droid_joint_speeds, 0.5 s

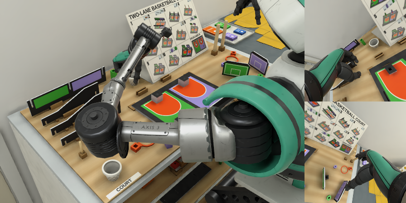R joints 115 99 -85 116 -99 79 -153, 428 -445 253, 0 0 -100, 99 -17 0, 96, tips 15 -12 123, 21 106 124, 4 106 125, -13 107 122, -28 104 102. L joints 82 40 -70 109 50 -88 63, 537 92 153, -1 0 -100, -100 0 1, 30, tips 14 -24 125, 23 -69 126, 6 -69 126, -10 -40 66, -22 -40 59. Torso joints 255. Base. Camera -119 619 707, 57 -54 -62, -69 -72 0

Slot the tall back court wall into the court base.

[0.00, 0.00, 0.00, 0.00, 0.00, 0.00, 0.00, 0.00, 0.000, 0.000, 0.000, 0.000, 0.000, 0.000, 0.000, 0.000, 0.000, 0.000, 0.000, 0.000, 0.000, 0.000, 0.000, 0.06, -0.08, 0.02, -0.72, 0.10, 0.35, -0.53, 0.69, 0.000, 0.000, 0.000, 0.000, 0.000, 0.000, 0.000, 0.000, 0.000, 0.000, 0.000, 0.000, 0.000, 0.000, 0.000, 0.000, 0.000, 0.000, 0.000]
